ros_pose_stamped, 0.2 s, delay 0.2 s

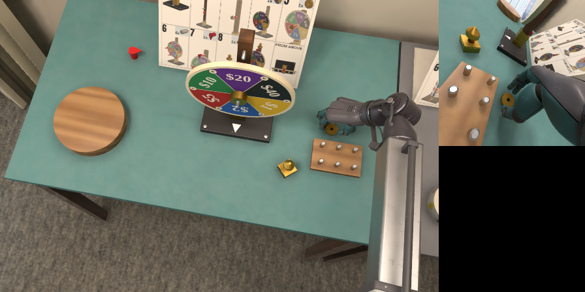R 811 -163 29, 0 0 -100, 52 85 0, 36, tips 15 22 122, 24 75 123, 6 73 123, -8 31 79, -18 32 70. Base. Camera 422 194 1131, 32 -3 -95, -11 -99 0
pose: {position: {x: 0.8110, y: -0.1626, z: 0.0287}, orientation: {x: -0.271, y: -0.963, z: -0.001, w: 0.001}}
gripper: {position: 0.0365}
thumb: {thumb_x: 0.0150, thumb_y: 0.0222, thumb_z: 0.1221}
index: {index_x: 0.0236, index_y: 0.0748, index_z: 0.1232}
middle: {middle_x: 0.0064, middle_y: 0.0726, middle_z: 0.1227}
ring: {ring_x: -0.0084, ring_y: 0.0310, ring_z: 0.0786}
little: {little_x: -0.0182, little_y: 0.0320, little_z: 0.0704}
base: {forward: 0.0000, left: 0.0000, turn_left: 0.000}

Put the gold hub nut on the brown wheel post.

pose: {position: {x: 0.8105, y: -0.1627, z: 0.0174}, orientation: {x: -0.271, y: -0.963, z: -0.001, w: 0.000}}
gripper: {position: 0.0145}
thumb: {thumb_x: 0.0151, thumb_y: 0.0216, thumb_z: 0.1222}
index: {index_x: 0.0237, index_y: 0.0611, index_z: 0.1223}
middle: {middle_x: 0.0065, middle_y: 0.0698, middle_z: 0.1224}
ring: {ring_x: -0.0084, ring_y: 0.0308, ring_z: 0.0782}
little: {little_x: -0.0179, little_y: 0.0322, little_z: 0.0708}
base: {forward: 0.0000, left: -0.0002, turn_left: 0.000}
